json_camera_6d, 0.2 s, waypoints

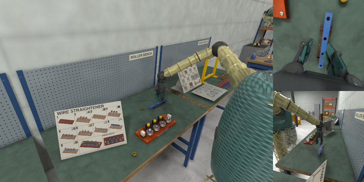R 224 71 1411, -1 89 46, -51 -40 76, 44. Base. Camera 808, 2 -89 -46
{"arm": {"position": [0.224, 0.071, 1.411], "rotation": [-0.860, 0.225, -0.457, -0.509, -0.398, 0.763], "gripper": 0.044}, "base": [0.000, 0.000, 0.000]}

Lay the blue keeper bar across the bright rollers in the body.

{"arm": {"position": [0.218, 0.069, 1.439], "rotation": [-0.753, 0.298, -0.586, -0.657, -0.355, 0.664], "gripper": 0.044}, "base": [0.000, 0.000, 0.000]}
